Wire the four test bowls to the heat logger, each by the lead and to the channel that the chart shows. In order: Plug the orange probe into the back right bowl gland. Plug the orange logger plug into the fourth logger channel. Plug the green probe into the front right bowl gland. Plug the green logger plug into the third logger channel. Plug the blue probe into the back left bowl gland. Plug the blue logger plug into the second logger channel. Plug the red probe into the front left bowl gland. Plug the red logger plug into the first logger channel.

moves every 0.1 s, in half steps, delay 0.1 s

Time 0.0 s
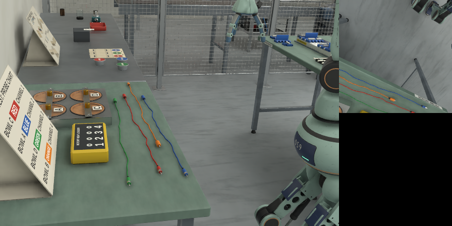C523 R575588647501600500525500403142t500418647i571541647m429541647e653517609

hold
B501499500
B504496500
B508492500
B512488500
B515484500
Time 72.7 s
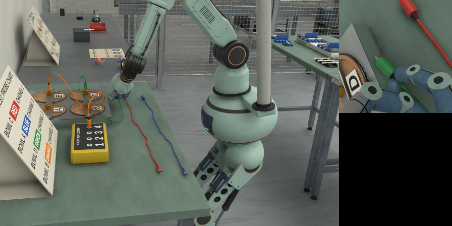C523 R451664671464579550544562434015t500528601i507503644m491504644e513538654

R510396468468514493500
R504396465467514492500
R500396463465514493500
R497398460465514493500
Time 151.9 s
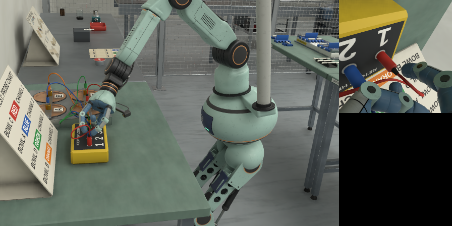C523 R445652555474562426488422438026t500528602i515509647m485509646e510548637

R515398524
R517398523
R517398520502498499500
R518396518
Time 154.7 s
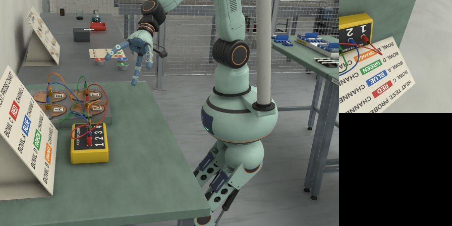C523 R474606582474563426488422438142t500417647i571541647m429541646e552518666

hold
hold
hold
hold
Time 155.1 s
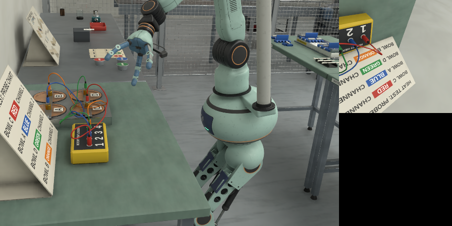C523 R474606582474563426488422438142t500418646i571541647m429541647e552518666

hold
hold
hold
hold
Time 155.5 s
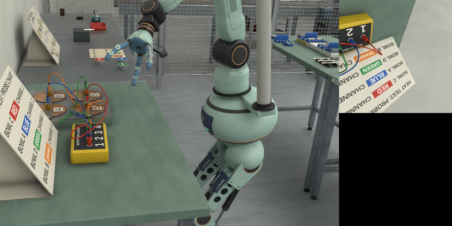C523 R474606582474563426488422438142t500418646i571541647m429541647e552518666

done
